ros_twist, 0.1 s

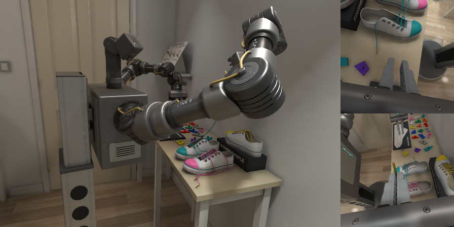R 424 -265 449, 2 82 -58, 100 -3 0, 2. L 481 180 214, -8 -58 -81, -99 13 0, 12. Base. Camera -154 -898 507, 45 86 -25, 89 -46 4

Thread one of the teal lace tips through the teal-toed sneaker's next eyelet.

right_twist: {linear: {x: 0.008, y: 0.094, z: -0.274}, angular: {x: -0.87, y: 0.11, z: 0.00}}
right_gripper: {position: 0.000}
left_twist: {linear: {x: 0.000, y: 0.000, z: 0.000}, angular: {x: 0.00, y: 0.00, z: 0.00}}
left_gripper: {position: 0.012}
cmd_vel: {linear: {x: 0.000, y: 0.000}, angular: {z: 0.00}}
